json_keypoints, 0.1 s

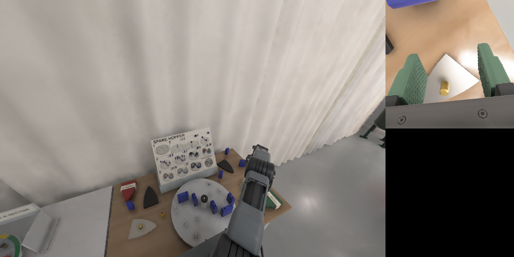R 461 -524 899, 22 -11 -97, -45 -89 0, 61. Base. Camera 23 132 1643, 78 -33 -54, -39 -92 0
{"arm": {"points": [435.2, -511.3, 1015.0, 479.4, -487.9, 898.6, 443.3, -560.3, 898.5]}, "base": [0.0, 0.0, 0.000]}

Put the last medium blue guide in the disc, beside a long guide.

{"arm": {"points": [435.0, -511.3, 1015.0, 479.2, -488.0, 898.7, 443.0, -560.3, 898.5]}, "base": [44.3, 0.0, 0.000]}
